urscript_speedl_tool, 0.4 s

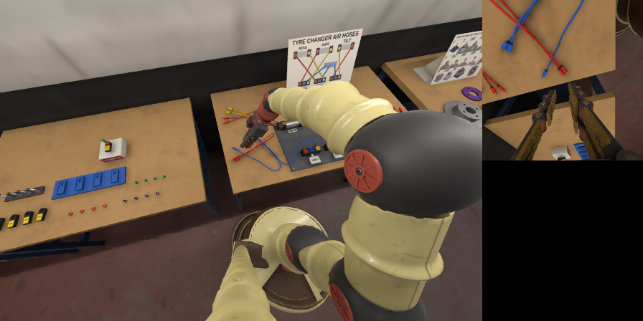R 23 663 404, -33 94 1, -2 0 -100, 25. Base. Camera 865, 0 91 42, 100 0 0

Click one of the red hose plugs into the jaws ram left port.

speedl(in_tool([-0.005, -0.004, 0.185, -0.25, 0.31, -1.05]), a=5)
rq_move(207)
set_base([0.000, 0.000, 0.000])
